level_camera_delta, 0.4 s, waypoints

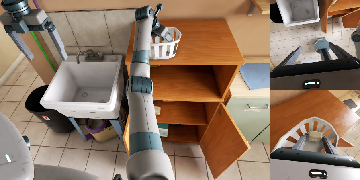R 137 580 844, 49 79 36, 61 -1 -80, 68. L -366 380 512, 0 100 0, 99 0 -10, 128. Camera 1385, -7 76 64, 100 9 0

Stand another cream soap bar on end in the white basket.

R501486501500500501500 L500500500500500500500
